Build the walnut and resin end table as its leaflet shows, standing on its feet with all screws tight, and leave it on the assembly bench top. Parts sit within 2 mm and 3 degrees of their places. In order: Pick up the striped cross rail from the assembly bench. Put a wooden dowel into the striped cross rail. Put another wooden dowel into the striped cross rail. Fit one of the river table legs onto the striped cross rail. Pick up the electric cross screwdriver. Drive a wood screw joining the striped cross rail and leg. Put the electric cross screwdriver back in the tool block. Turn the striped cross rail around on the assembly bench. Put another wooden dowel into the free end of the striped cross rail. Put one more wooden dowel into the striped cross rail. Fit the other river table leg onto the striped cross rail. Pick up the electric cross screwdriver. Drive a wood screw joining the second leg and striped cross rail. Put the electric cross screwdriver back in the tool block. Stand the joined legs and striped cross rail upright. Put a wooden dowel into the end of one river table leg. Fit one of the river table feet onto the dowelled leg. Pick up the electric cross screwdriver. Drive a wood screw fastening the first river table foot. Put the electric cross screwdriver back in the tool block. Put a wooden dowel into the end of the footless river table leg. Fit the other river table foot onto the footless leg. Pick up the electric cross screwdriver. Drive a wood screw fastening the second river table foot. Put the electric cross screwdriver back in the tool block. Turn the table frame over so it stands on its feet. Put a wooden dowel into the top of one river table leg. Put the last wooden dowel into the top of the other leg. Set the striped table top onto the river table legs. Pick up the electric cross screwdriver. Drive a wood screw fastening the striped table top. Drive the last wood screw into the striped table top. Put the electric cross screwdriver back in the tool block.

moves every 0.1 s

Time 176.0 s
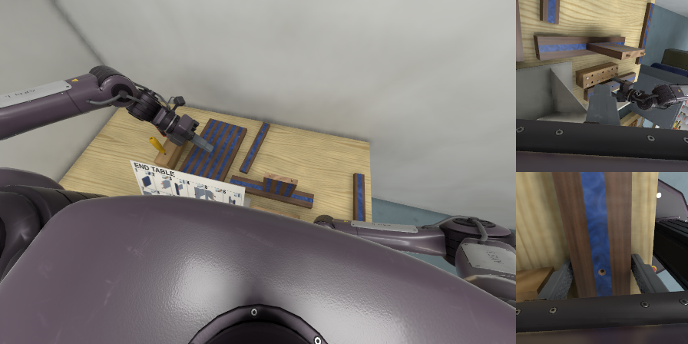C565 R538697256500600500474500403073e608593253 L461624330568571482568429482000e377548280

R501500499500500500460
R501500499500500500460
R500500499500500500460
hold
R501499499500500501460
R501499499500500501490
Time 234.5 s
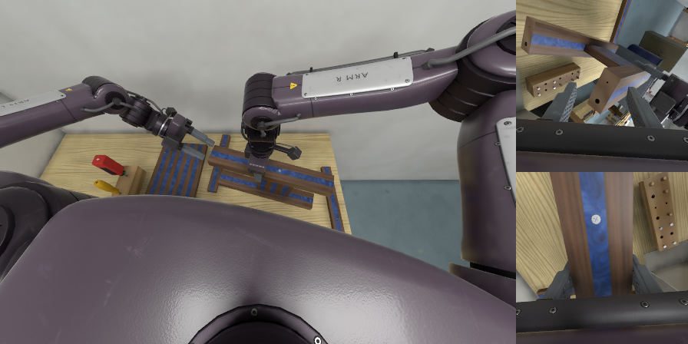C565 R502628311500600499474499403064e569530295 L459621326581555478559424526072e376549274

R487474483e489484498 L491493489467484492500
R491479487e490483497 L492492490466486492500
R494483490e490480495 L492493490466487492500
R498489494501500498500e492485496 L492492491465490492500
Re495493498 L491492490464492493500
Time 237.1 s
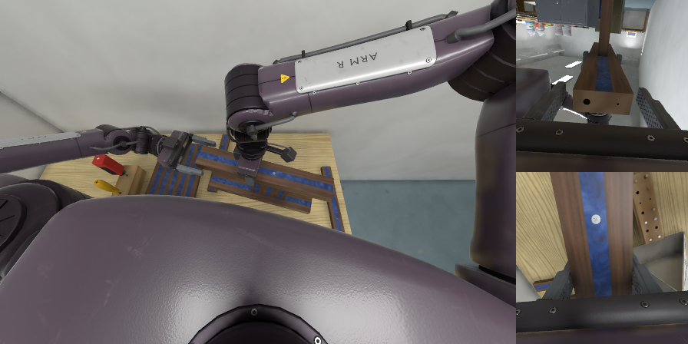C565 R497619306501600500474500403064e565522294 L465612314597504474526500597092e375550270

L512499494
L507499496
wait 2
L500499498500500500460
L500499498500500500460
L500499498500500500460
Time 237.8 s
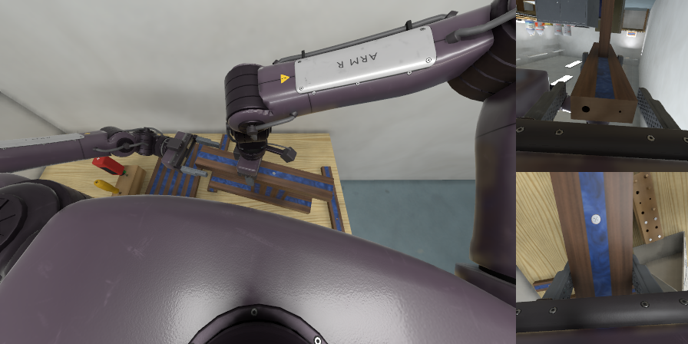C565 R497619305501600500474500403064e565522294 L467612313597504475526500597091e375550271

hold
L501499498500500500460
L501499498500500500460
R501495498500500499500 L501499498500500500490
L501499498501500500490
L501499498501500501490
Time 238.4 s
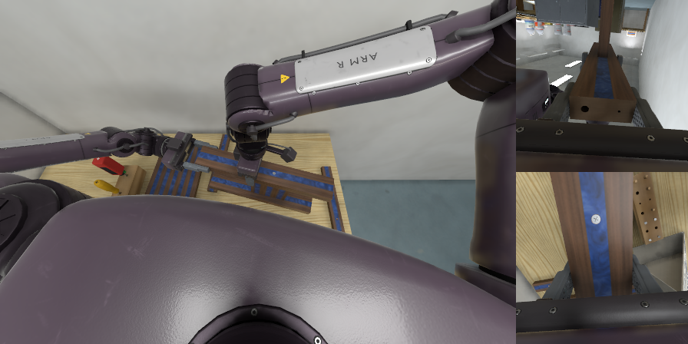C565 R497619305501600500475501403064e565522294 L467612313597504475525500597064e375550271

L500499498500500501500
hold
hold
L501499498
hold
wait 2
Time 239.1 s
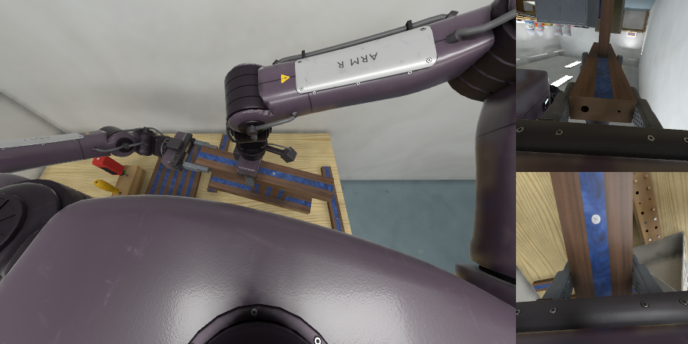C565 R497619305501600500475500403064e565522294 L467612313597504475525500597064e375550271

R507494500501500504500e518500498 L508492498502500505500
R513493500503500510500e539502494 L516485498503500511500
R518492500504500514500e550503488 L524480498504500514500
R520492499504500515500e554506483 L527478497504500515500
R519492500504500516500e555510478 L527478497504500516500
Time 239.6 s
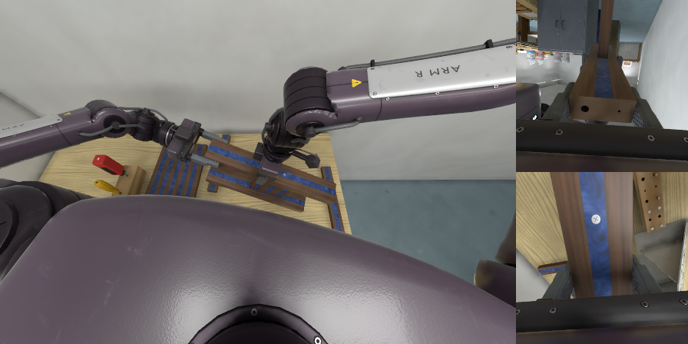C565 R505618306477597507475501403064e586525289 L477604313592530476525500597064e373550266

R518493500504500516500e553514473 L527480497504500515500
R518495500504500515500e552516468 L527483496504500515500
R519496500503500516500e550518462 L528484496504500515500
R520497500503500517500e546519457 L531486496504501515500
R520498499504500517500e539522455 L532488496504501516500
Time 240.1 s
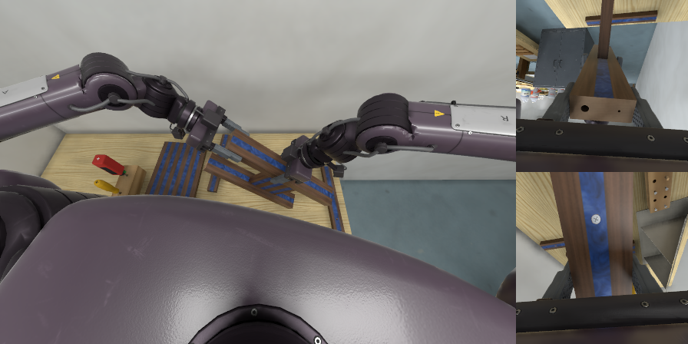C565 R515618307448584514475501403064e614535270 L493595313578559480525500597064e376547277

R520499499504500517500 L533489495504501516500
R519499499504500517500 L534489495504501516500
R519500499504500517500e520518459 L534491495504501516500e542478557
R518501500503500517500e514515464 L535493495504501516500e551474555
R517503500503500517500e509513470 L535496495504501516500
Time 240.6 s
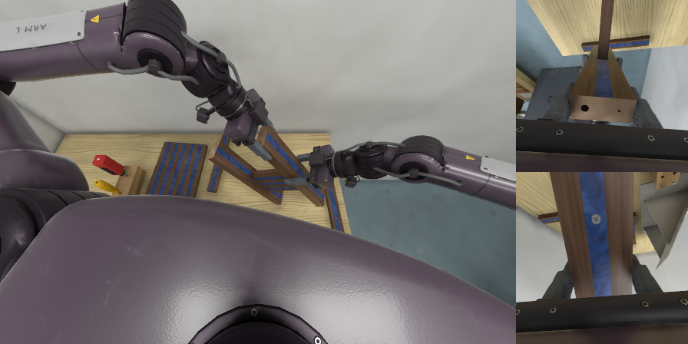C565 R524620308423561520475501403064e627547246 L511592311554583486524500597064e395536306

R516503500504500517500e506513477 L534498495504501516500
R516504500504500517500e503513484 L535500495504501516500
R515504501504500517500e501512491 L535501495504501516500
R513505501504500516500 L534503495504501516500
R512506501504500516500 L533505494504501516500
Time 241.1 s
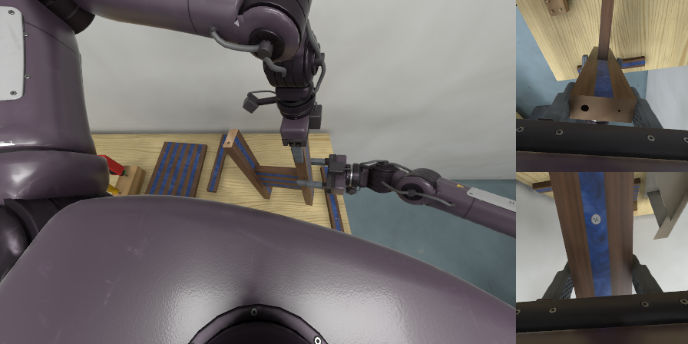C565 R533624309408531524475500403064e629554236 L530593310525597493525500597064e434519321

R511507501504500516500 L532508494504501516500e577474491
R509508502504500516500 L530510495504500516500e574476482
R506512502504499513500 L524516496504500513500e564487481
R503518501502499509500 L517521497503500510500e549494482
R498520501501500505500 L508523499e531502489
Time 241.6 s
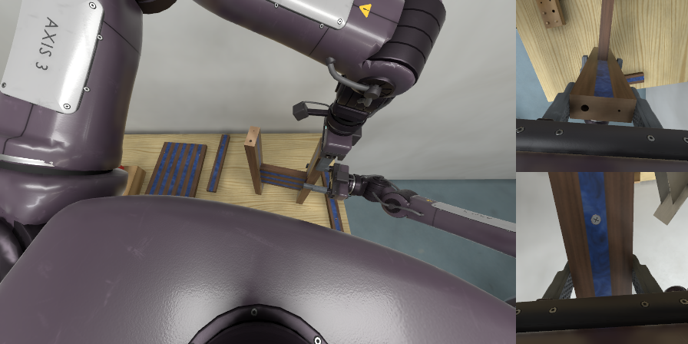C565 R539634310403506525475501403064e625566240 L543602309501600500525500597064e468510313

R494520500 L501522499500501502500
R492515500 L498517499
R492509500 L498512498500500501500
R494507499 L499508498
hold
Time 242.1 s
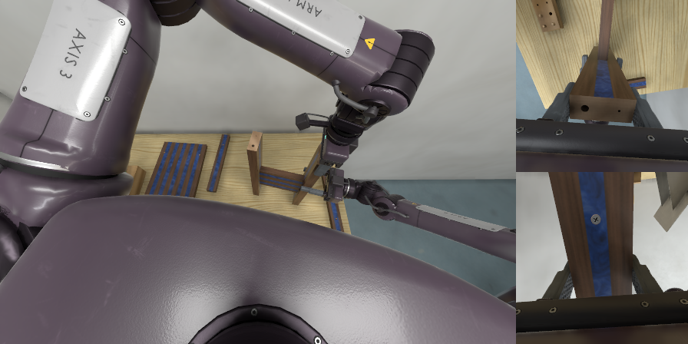C565 R539640310403503525475501403064e623572243 L543608309498600501525499597064e474513313

hold
hold
L497499500500500500500
hold
hold
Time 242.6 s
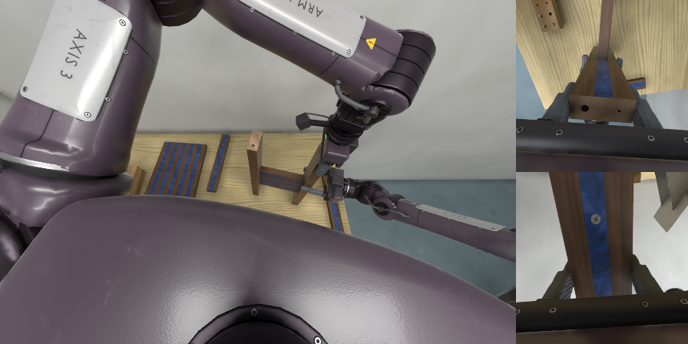C565 R539640310403504525475501403064e623572243 L543608309498600501525499597064e474513313

hold
hold
R496501499 L498499499500500500522
hold
hold
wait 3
